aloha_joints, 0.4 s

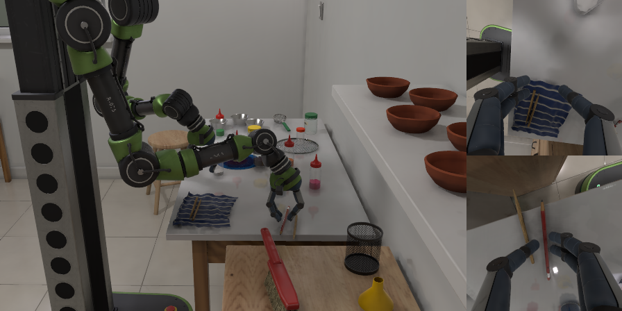R joints -21 9 91 -21 -65 -147, 560 -76 33, 0 0 -100, -99 16 0, 14, tips 0 -16 146, 12 15 147, -12 15 147. L joints -35 -32 136 -28 -75 -136, 292 131 86, 0 0 -100, 99 16 0, 44, tips 0 31 145, 12 -30 146, -12 -30 146. Torso joints 618. Base. Camera 507 -1347 728, -7 93 -37, 100 7 -1
[-0.616, -0.560, 2.381, -0.480, -1.311, -2.365, 0.35, 0.000, 0.031, 0.145, 0.012, -0.030, 0.146, -0.012, -0.030, 0.146, -0.365, 0.151, 1.593, -0.368, -1.140, -2.560, 0.11, 0.000, -0.016, 0.146, 0.012, 0.015, 0.147, -0.012, 0.015, 0.147, 0.618, 0.000, 0.000, 0.000]

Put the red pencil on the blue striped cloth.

[-0.616, -0.561, 2.381, -0.480, -1.311, -2.365, 0.35, 0.000, 0.031, 0.145, 0.012, -0.030, 0.147, -0.012, -0.030, 0.147, -0.386, 0.164, 1.564, -0.383, -1.132, -2.532, 0.11, 0.000, -0.016, 0.146, 0.012, 0.014, 0.147, -0.012, 0.016, 0.147, 0.618, 0.000, 0.000, 0.000]
